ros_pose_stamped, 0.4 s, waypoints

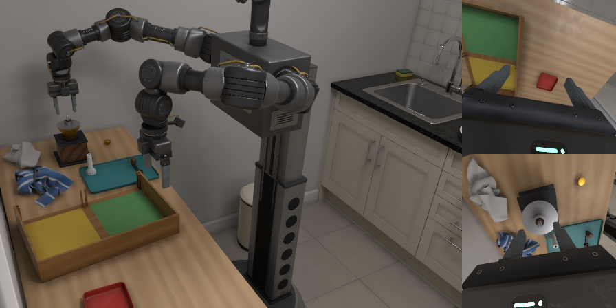R 596 -541 223, 0 0 -100, -100 5 0, 56. L 538 233 326, 0 0 -100, 0 100 0, 110. Base. Camera 969 1256 1010, -48 -73 -49, -85 53 5
right_pose: {position: {x: 0.5963, y: -0.5414, z: 0.2232}, orientation: {x: -0.690, y: 0.724, z: -0.001, w: 0.000}}
right_gripper: {position: 0.0556}
left_pose: {position: {x: 0.5382, y: 0.2328, z: 0.3264}, orientation: {x: 0.000, y: -1.000, z: 0.000, w: 0.000}}
left_gripper: {position: 0.1100}
base: {forward: 0.0000, left: 0.0000, turn_left: 0.000}

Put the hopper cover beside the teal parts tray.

right_pose: {position: {x: 0.5957, y: -0.5414, z: 0.1732}, orientation: {x: -0.690, y: 0.724, z: -0.001, w: 0.000}}
left_pose: {position: {x: 0.5384, y: 0.2328, z: 0.3262}, orientation: {x: 0.000, y: -1.000, z: 0.000, w: 0.000}}
